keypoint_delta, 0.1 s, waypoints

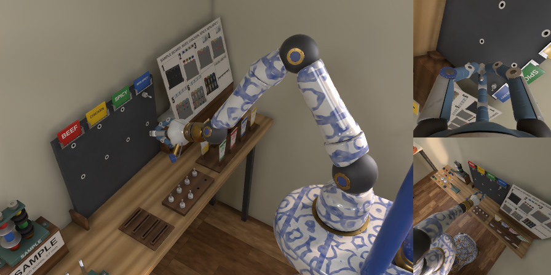R -167 828 981, -75 44 49, -37 -90 23, 12, tips 0 -15 146, 12 8 146, -10 7 146. Base. Camera 1088, 0 65 76, 100 0 0

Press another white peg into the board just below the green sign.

R476495502474428516491445504t501512494i486492492m514491491 B499500500
